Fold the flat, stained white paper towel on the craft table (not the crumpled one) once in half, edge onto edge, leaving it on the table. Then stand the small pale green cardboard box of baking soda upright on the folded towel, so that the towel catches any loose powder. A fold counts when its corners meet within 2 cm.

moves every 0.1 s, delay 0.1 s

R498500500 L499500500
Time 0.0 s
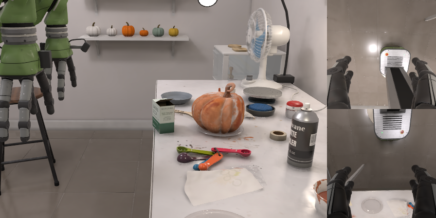C517 R436558406500600500498500600126t518426647i518574647m482574647r482426647e365523390 L426565493500600500501500400126t518574647i518426647m482426647r482574647e352527488

R498503500 L498503500
R499509500e505509501 L498509500e505509500
R499517500e505517501 L499517500e505517500
R499524500e505524501 L499524500e505523500
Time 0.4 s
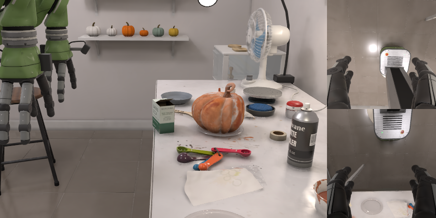C517 R436561406500600500498500600126t518426647i518574647m482574647r482426647e365525390 L426567493500600500501500400126t518574647i518426647m482426647r482574647e352529488

R499527500e505527501 L499527500e505526500
R499526500e505526501 L499526500e505526500
R498524500e504524501 L499524500e505525500
R498522500e504523501 L498523500e505523500
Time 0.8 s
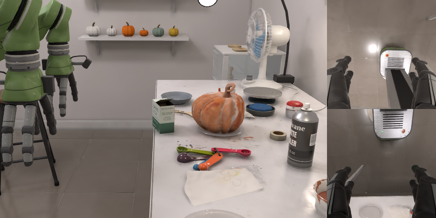C517 R436571406500600500498500600126t518426647i518574647m482574647r482426647e365535390 L426578493500600500501500400126t518574647i518426647m482426647r482574647e352539488

R498523500e505523501 L498523500e505523500
R499523500e505523501 L498523500e505523500
R499521500e505521501 L499521500e505522500
R499515499e505517502 L499515500e506518501
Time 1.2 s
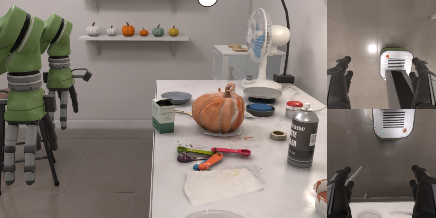C517 R436581406500600500498500600126t518426647i518574647m482574647r482426647e365544390 L426587493500600500501500400126t518574647i518426647m482426647r482574647e352548488

Re505508501 L499507500e505509500
Re505503500 Le505503501
R498500500
hold
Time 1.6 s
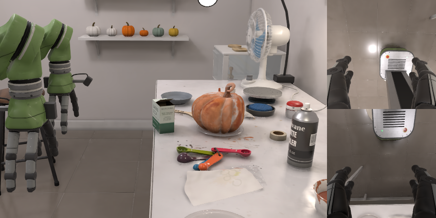C517 R436583406500600500498500600126t518426647i518574647m482574647r482426647e365548390 L426590493500600500501500400126t518574647i518426647m482426647r482574647e352552488

hold
R520502508497489498500t500503500i500498500m500498500r500502500
R541502516493477495500t500508500i500492500m500492500r500508500
R552502520492471494500t500512500i500488500m500488500r500512500
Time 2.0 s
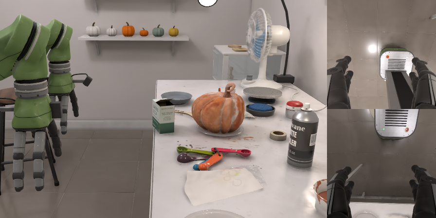C517 R439583407501600499494501600126t518427647i518573647m482573647r482427647e367549391 L426590493500600500501500400126t518574647i518426647m482426647r482574647e352552488

R552502520492472494500t500511500i500489500m500489500r500511500
R552501519492472493500t500508500i500489500m500489500r500511500
R551501519492471493500t500506500i500491500m500491500r500509500
R551501519492471493500t500504500i500496500m500496500r500504500e538500517
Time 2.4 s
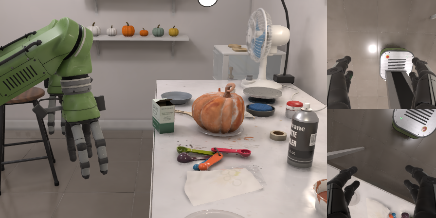C517 R464584415512599488452516586102t518441647i518558647m482558647r482442647e385550397 L426590493500600500501500400126t518574647i518426647m482426647r482574647e352553488

R552501519492471492500t500505500i500496500m500496500r500504500e535499516
R552501519493471492500t500502500i500489500m500489500r500511500e532498515
R551502519493471493500t500497500i500499500m500499500r500501500
R551501519492471493500t500501500i500500499m500500499r500500499
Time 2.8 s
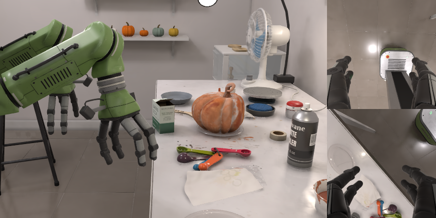C517 R486585423525596485424529558089t518445647i518550647m482550647r482450647e399549404 L426590493500600500501500400126t518574647i518426647m482426647r482574647e352553488

R551501518492471492500
R552501518493470492500
R548502517493472493500i500501500m500501500r500499500
R531501510496482495500
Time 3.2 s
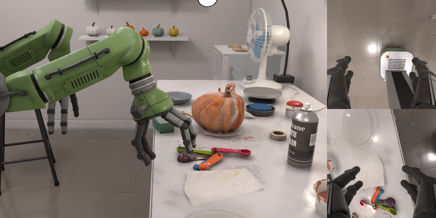C517 R507586431538591487410540519090t518446647i518552646m482552646r482448646e411546410 L426590493500600500501500400126t518574647i518426647m482426647r482574647e352553488

R511500504
hold
hold
hold
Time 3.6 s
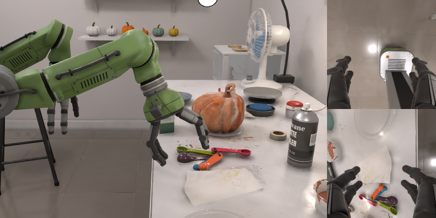C517 R513586433542590489410543509091t518446647i518553646m482553646r482447646e415545411 L426590493500600500501500400126t518574647i518426647m482426647r482574647e352553488

hold
R499501499
R498500498
hold
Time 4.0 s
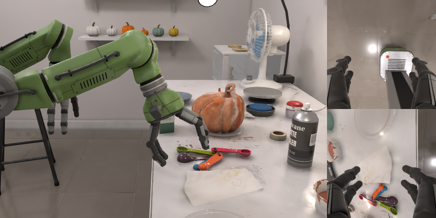C517 R513586433543590489410543509091t518446647i518553646m482553646r482447646e415545411 L426590493500600500501500400126t518574647i518426647m482426647r482574647e352553488

hold
hold
R517507501501499497500
R535513502502498495500
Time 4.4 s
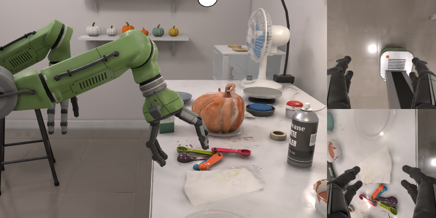C517 R513586433543590489411544508091t518446647i518553646m482553646r482447646e415545411 L426590493500600500501500400126t518574647i518426647m482426647r482574647e352553488

R544517502502498495500
R543516501503498494500
R540515501503498494500
R534515501503498494500
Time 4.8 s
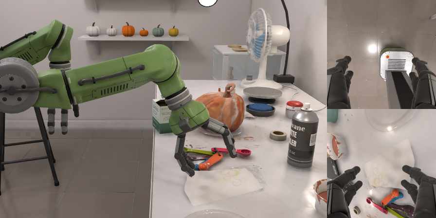C517 R532593434549587493413549508091t518446647i518553646m482553646r482447646e425542412 L426590493500600500501500400126t518574647i518426647m482426647r482574647e352553488

R522514500502499495500
R510516499
R503516499501500497500
R499515498500500498500
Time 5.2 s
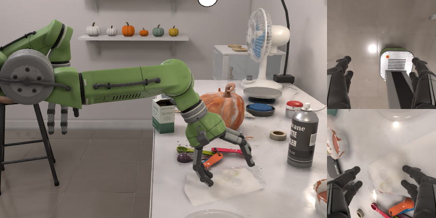C517 R541599435553585495415553508091t518446647i518553646m482553646r482447646e433538413 L426590493500600500501500400126t518574647i518426647m482426647r482574647e352553488

R490510496500500500500
R479508494500500503500
R472507493500500504500i500503500m500503500 L499501499
R471507493500500505500i500505500m500505500
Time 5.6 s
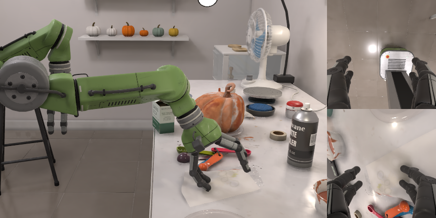C517 R538601434553585495415553508086t518446647i518549647m482549647r482447646e431541412 L426590493500600500501500400126t518574647i518426647m482426647r482574647e352553488

R472507493500500505500i500507500m500507500
R472507493500500505500i500508500
R472507493500500505500i500509500m500508500
R472507493500500505500i500509500m500509500
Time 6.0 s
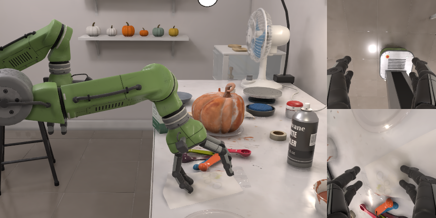C517 R526602431547588496412547508087t518446647i518549647m482549647r482447646e423547410 L426590493500600500501500400126t518574647i518426647m482426647r482574647e352553488

R472508493500500505500i500510499e488506494
R472508493500500506500m500509499e488504494 Le505501500
R471509492500500506500i500510499m500509499
R473508493500500505500m500509499
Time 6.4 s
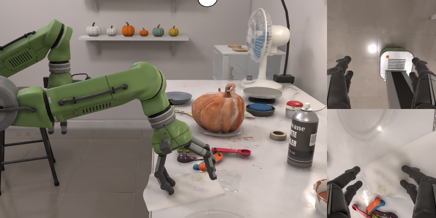C517 R517602429542591497409542508089t518446647i518551647m482551647r482447646e417550407 L426590493500600500501500400126t518574647i518426647m482426647r482574647e352553488

R481502495
R491495497m500508499
R497489499
R499485500i500499500m500499500
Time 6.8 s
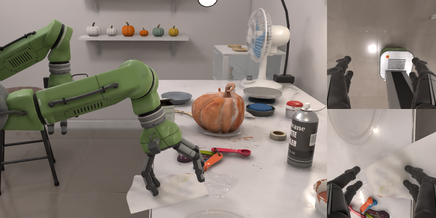C517 R510601427537593497408537508096t518447647i518559646m482559646r482447646e413552406 L426590493500600500501500400126t518574647i518426647m482426647r482574647e352553488

R498490500i500495500m500495500
Ri500494501m500494501
hold
Rm500497500
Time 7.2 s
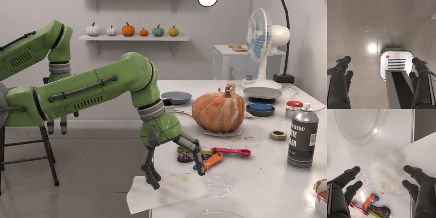C517 R510598427538593497408538508093t518447647i518555646m482555646r482447646e413551406 L426590493500600500501500400126t518574647i518426647m482426647r482574647e352553488

R502500501m500498500
R516498508499504496500i500499500m500499500
R532495515499507493500
R541495520499508491500
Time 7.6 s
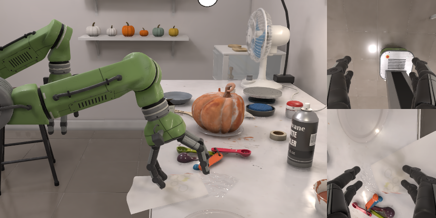C517 R515598429540591494409541511091t518447647i518553647m482553646r482447646e415550407 L426590493500600500501500400126t518574647i518426647m482426647r482574647e352553488

R543495521498509490500
R540495520498509489500
R536495518498508490500
R525502512499505492500
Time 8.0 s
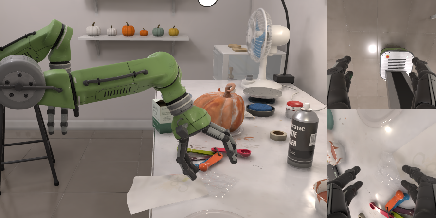C517 R533596437550585486417552521091t518447647i518553647m482553646r482447646e427541415 L426590493500600500501500400126t518574647i518426647m482426647r482574647e352553488

R514508506500502493500
R504515501500500495500
R502514500499499495500
R504508502499495493500
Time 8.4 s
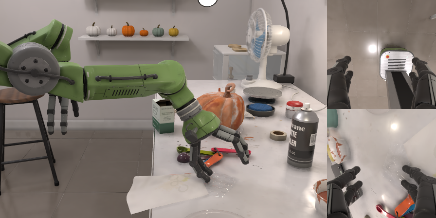C517 R540600440556581484422558522091t518447647i518553647m482553646r482447646e433535420 L426590493500600500501500400126t518574647i518426647m482426647r482574647e352553488

R506503505500490492500
R507502506500488492500i500503500
R509502506500487491500m500503500
R509502505499487491500i500505499
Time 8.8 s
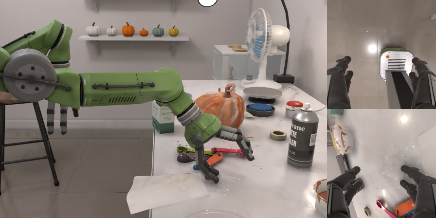C517 R544600443566575491426566512088t518446647i518550647m482551647r482447646e432538419 L426590493500600500501500400126t518574647i518426647m482426647r482574647e352553488

R508502505499487491500m500504500
R508502506500487491500i500506499
R508501506500487491500i500506500m500505500
R509501506500487491500i500506500
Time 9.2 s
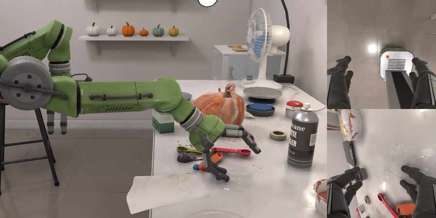C517 R549599447575566503434575499088t518446647i518551646m482551647r482447646e431542417 L426590493500600500501500400126t518574647i518426647m482426647r482574647e352553488

R508500505500488492500i500506500m500506500
R503494502500492496500i500506500
R498487499500497501500i500506500
R496481498499499503500i500503500m500503500
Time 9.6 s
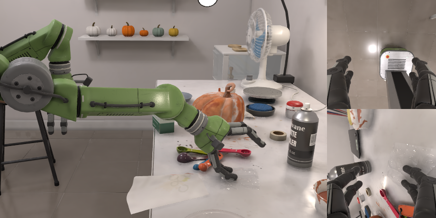C517 R553597450578561513440579490093t518447647i518556646m482555647r482447646e432542415 L426590493500600500501500400126t518574647i518426647m482426647r482574647e352553488

R496479499499500503500i500498500m500498500
R495487499500500503500i500496500m500497500
hold
Rm500498500
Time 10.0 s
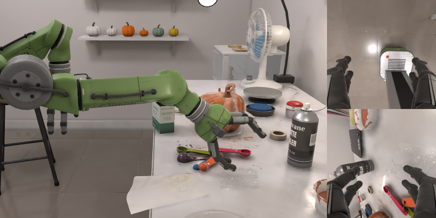C517 R552591449576564513437577489093t518447647i518555646m482555647r482447646e431541415 L426590493500600500501500400126t518574647i518426647m482426647r482574647e352553488

R498499499
R495499497t500501500i500497500m500498500r500503500
R478499490499501501500t500507500i500491500m500492500r500509500e485523494
R458501481497502503500t500511500i500487500m500488500r500512500
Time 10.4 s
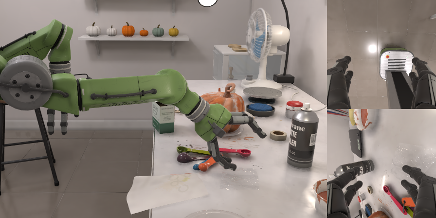C517 R552591449575565513436576489091t518447647i518553646m482553647r482447646e431541414 L426590493500600500501500400126t518574647i518426647m482426647r482574647e352553488

R446501476497503504500t500510500i500487500m500488500r500512500
R445499475497504505500t500507500i500489500m500489500r500510500
R445501476497504505500t500504500i500495500m500495500r500505500
R445502477497503505500t500504500i500496500m500495500r500504500
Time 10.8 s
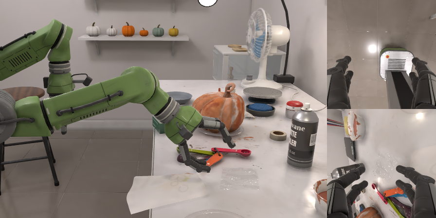C517 R530591439572569507432572489064t518458647i518538646m482539647r482461646e414557409 L426590493500600500501500400126t518574647i518426647m482426647r482574647e352553488

R446503478497503505500t500504500
R447503479496503505500t500502500i500497500m500497500r500503500
R448505483496502504500t500510498i500484497m500484497r500516497
R449506486496501504500t500503500i500497500m500496500r500503500
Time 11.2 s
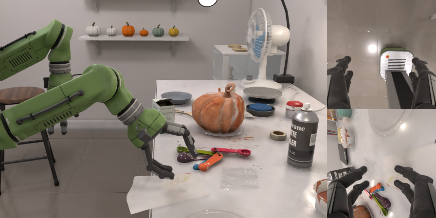C517 R508592430568574502427567488057t518462647i518535646m482536647r482464646e397565403 L426590493500600500501500400126t518574647i518426647m482426647r482574647e352553488

R450507489496500504500t500501500i500503500m500502500r500498500
R451508491497500503500
R454510491497500502500t500498500r500495501
R459511492496500501500
